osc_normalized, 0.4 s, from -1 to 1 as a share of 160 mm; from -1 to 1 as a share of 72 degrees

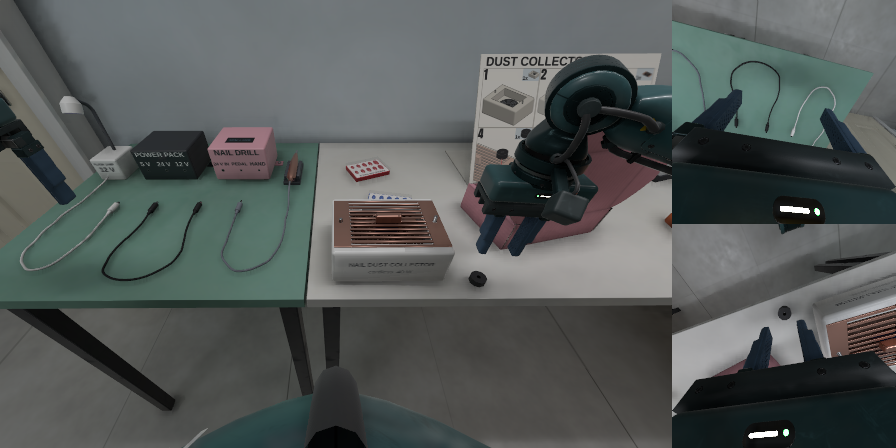R 390 -243 101, 0 0 -100, 10 99 0, 36. L 415 433 175, 0 0 -100, 0 100 0, 110. Base. Head 0 42. Camera 113 0 393, 74 0 -67, 0 -100 0

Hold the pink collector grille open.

[-0.014, 0.003, 0.260, 0.000, -0.003, -0.050, 0.35, 0.000, 0.000, 0.000, 0.000, 0.000, 0.000, -1.00, 0.000, 0.000, 0.000, 0.000, 0.000]
